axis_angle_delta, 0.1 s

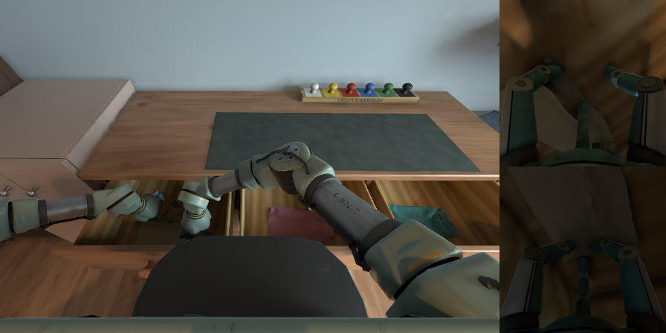R 355 192 657, -10 18 -98, 49 -85 -20, 26, tips 0 -21 147, 18 10 146, -18 11 147. L 446 354 657, 33 -2 -94, 94 -6 33, 69, tips 0 42 146, 37 -21 147, -37 -21 146. Base. Head 0 50. Camera 102 3 1350, 63 0 -77, 0 -100 0

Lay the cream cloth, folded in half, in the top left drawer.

right position: -0.1 -0.1 -0.6; gripper: 2.6; thumb: 0.0 0.0 0.0; index: 0.0 0.0 0.0; middle: -0.1 0.0 0.0
left position: 0.0 0.0 -0.1; rotation: -0.93 -0.32 -0.17 0.2; gripper: 6.9; thumb: 0.0 0.0 0.0; index: 0.1 -0.1 0.0; middle: 0.0 0.0 0.0
base: 0.0 0.0 0.0
